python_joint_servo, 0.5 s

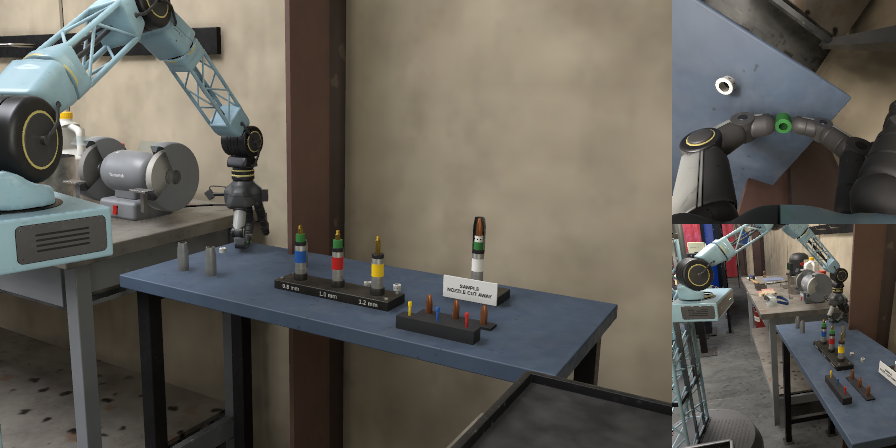R joints -34 57 -14 82 17 43 -26, 765 328 5, 0 0 -100, 77 64 0, 17, tips 0 -22 158, 30 125 156, 0 18 161, -30 124 157. Torso joints 559. Camera -339 -1160 449, 68 70 -20, 72 -69 0
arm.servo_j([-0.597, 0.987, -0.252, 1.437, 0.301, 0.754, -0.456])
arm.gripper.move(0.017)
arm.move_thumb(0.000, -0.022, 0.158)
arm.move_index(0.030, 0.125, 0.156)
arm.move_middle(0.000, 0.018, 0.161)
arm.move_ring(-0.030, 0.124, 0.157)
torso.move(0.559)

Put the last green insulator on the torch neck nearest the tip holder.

arm.servo_j([-0.598, 0.976, -0.254, 1.440, 0.298, 0.762, -0.454])
arm.gripper.move(0.001)
arm.move_thumb(0.000, -0.019, 0.156)
arm.move_index(0.030, 0.115, 0.165)
arm.move_middle(0.000, 0.011, 0.156)
arm.move_ring(-0.030, 0.115, 0.165)
